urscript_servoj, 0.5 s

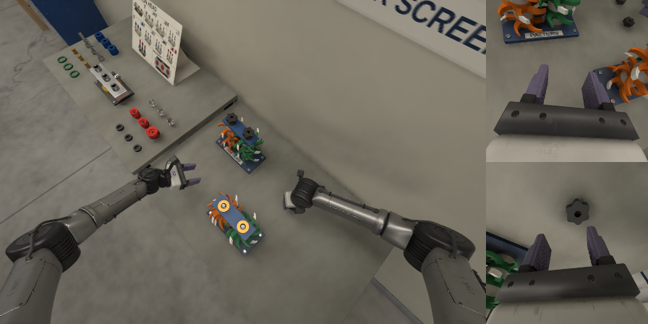R joints 36 38 -80 93 46 -69 -123, 402 -202 91, 0 0 -100, 3 -100 0, 58. L joints 35 39 -74 65 -29 33 -113, 520 198 124, 34 -82 -45, -92 -38 1, 55. Torso joints 592. Base. Head 0 66. Camera 219 0 917, 41 0 -91, 0 -100 0
servoj([0.6322, 0.6701, -1.3882, 1.6148, 0.8073, -1.2076, -2.1499]) # right
rq_move(97) # right
servoj([0.6167, 0.6854, -1.2946, 1.1426, -0.5009, 0.5732, -1.9643]) # left
rq_move(105) # left
set_torso([0.592])
set_base([0.000, 0.000, 0.0000])
set_head([0.0017, 1.1518])

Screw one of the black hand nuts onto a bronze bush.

servoj([0.6157, 0.6642, -1.3796, 1.5051, 0.8233, -1.1309, -2.1901]) # right
servoj([0.6169, 0.6853, -1.2944, 1.1419, -0.5008, 0.5740, -1.9645]) # left
set_head([0.0031, 1.1518])
